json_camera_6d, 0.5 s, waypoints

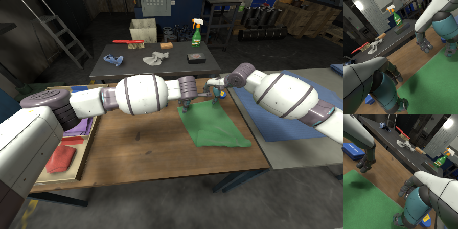R 236 -104 796, -1 63 77, -42 -70 57, 52, tips 21 22 153, 30 94 155, 6 94 155. L 67 -50 751, 0 63 78, 9 77 -63, 51, tips 21 -22 153, 30 -94 154, 6 -94 154. Base. Head -6 50. Camera 1406, 0 -64 -77
{"right": {"position": [0.236, -0.104, 0.796], "rotation": [-0.908, 0.321, -0.270, -0.420, -0.704, 0.573], "gripper": 0.052, "thumb": [0.021, 0.022, 0.153], "index": [0.030, 0.094, 0.155], "middle": [0.006, 0.094, 0.155]}, "left": {"position": [0.067, -0.050, 0.751], "rotation": [0.996, -0.065, 0.058, 0.087, 0.773, -0.628], "gripper": 0.051, "thumb": [0.021, -0.022, 0.153], "index": [0.030, -0.094, 0.154], "middle": [0.006, -0.094, 0.154]}, "base": [0.000, 0.000, 0.000], "head": [-0.099, 0.881]}

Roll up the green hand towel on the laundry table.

{"right": {"position": [0.259, -0.072, 0.810], "rotation": [-0.904, 0.326, -0.276, -0.427, -0.696, 0.577], "gripper": 0.052, "thumb": [0.021, 0.021, 0.153], "index": [0.030, 0.094, 0.155], "middle": [0.006, 0.094, 0.155]}, "left": {"position": [0.087, -0.032, 0.774], "rotation": [0.995, -0.078, 0.058, 0.097, 0.766, -0.635], "gripper": 0.052, "thumb": [0.021, -0.022, 0.153], "index": [0.030, -0.094, 0.154], "middle": [0.006, -0.094, 0.154]}, "base": [0.000, 0.000, 0.000], "head": [-0.099, 0.880]}
